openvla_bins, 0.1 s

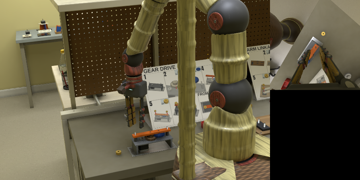R 6 131 1493, 5 94 34, -80 -16 57, 36. Base. Camera 783, -5 -93 -35

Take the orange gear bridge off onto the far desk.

140 126 131 130 157 139 70 128 128 128
